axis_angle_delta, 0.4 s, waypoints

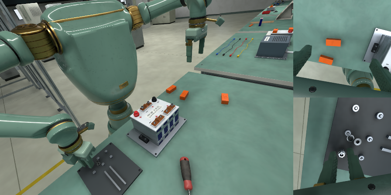R 267 -338 33, 0 0 -100, 88 48 0, 20. L 412 259 284, 0 0 -100, 0 -100 0, 110. Base. Camera 680 -335 504, -61 55 -57, 73 66 -15

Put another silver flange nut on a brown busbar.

right position: -0.1 0.0 -0.1; rotation: 0.30 0.95 -0.01 0.1; gripper: 1.7
left position: 0.0 0.0 0.0
base: 0.0 0.0 0.0
